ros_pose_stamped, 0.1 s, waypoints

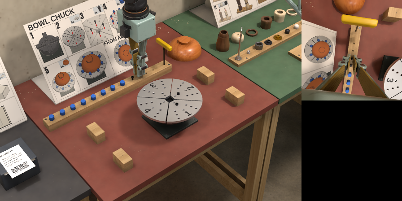R 811 342 62, 0 -1 -100, -99 -16 0, 8. Camera -531 977 1192, 67 -34 -65, -47 -88 -3
pose: {position: {x: 0.8112, y: 0.3416, z: 0.0625}, orientation: {x: 0.763, y: -0.646, z: 0.002, w: 0.002}}
gripper: {position: 0.0085}

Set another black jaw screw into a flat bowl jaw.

pose: {position: {x: 0.8058, y: 0.3441, z: 0.0871}, orientation: {x: 0.763, y: -0.646, z: 0.003, w: 0.000}}
gripper: {position: 0.0000}
